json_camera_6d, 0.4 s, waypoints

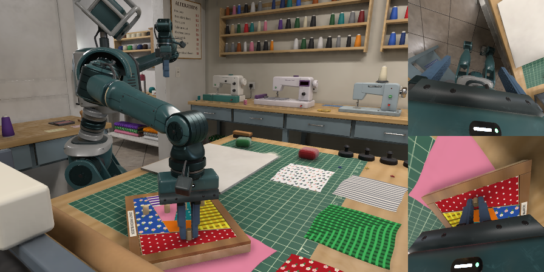R -30 188 560, 0 97 23, -98 5 -21, 13. L -174 -284 1297, 1 97 24, 19 23 -95, 110. Base. Camera 1201, -1 -97 -24
{"right": {"position": [-0.030, 0.188, 0.560], "rotation": [0.213, 0.227, -0.950, -0.977, 0.052, -0.207], "gripper": 0.013}, "left": {"position": [-0.174, -0.284, 1.297], "rotation": [0.982, -0.050, 0.181, 0.187, 0.231, -0.955], "gripper": 0.110}, "base": [0.000, 0.000, 0.000]}

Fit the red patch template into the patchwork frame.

{"right": {"position": [-0.031, 0.189, 0.561], "rotation": [0.213, 0.227, -0.950, -0.977, 0.052, -0.207], "gripper": 0.028}, "left": {"position": [-0.174, -0.284, 1.297], "rotation": [0.982, -0.050, 0.181, 0.187, 0.231, -0.955], "gripper": 0.110}, "base": [0.000, 0.000, 0.000]}
